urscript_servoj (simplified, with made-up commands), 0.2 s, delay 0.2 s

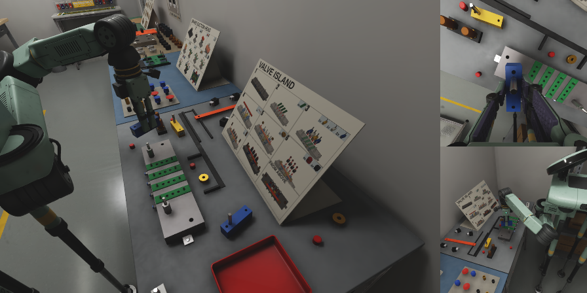R joints -102 108 56 129 54 102 -60, 481 154 159, 0 1 -100, 41 -91 -1, 26. Torso joints 618. Base. Camera 481 -460 517, 27 72 -64, 91 -40 -6
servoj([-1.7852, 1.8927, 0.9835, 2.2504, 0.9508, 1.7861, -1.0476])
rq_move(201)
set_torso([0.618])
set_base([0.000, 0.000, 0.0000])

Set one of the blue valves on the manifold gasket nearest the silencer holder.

servoj([-1.6246, 1.8180, 1.0835, 2.3993, 1.0485, 1.6962, -0.9008])
rq_move(211)
